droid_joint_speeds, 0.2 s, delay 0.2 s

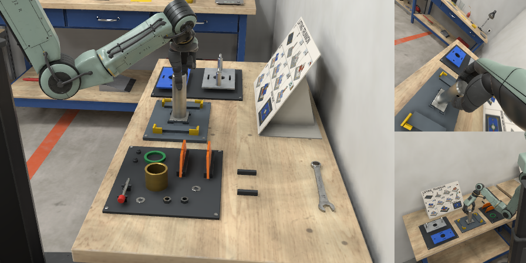R joints -46 12 107 36 -101 -58, 317 425 993, 1 3 -100, -45 89 2, 40, tips 19 26 149, 31 86 150, 8 84 150, -13 52 68. Torso joints 761. Base. Camera 1004 -673 1512, -43 77 -47, 87 50 1

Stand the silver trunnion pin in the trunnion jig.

[0.00, 0.00, 0.00, 0.00, 0.00, 0.00, 0.47, 0.000, -0.014, 0.000, 0.000, 0.020, 0.000, 0.000, 0.020, 0.000, 0.000, -0.008, 0.025, 0.000, 0.000, 0.000, 0.00]
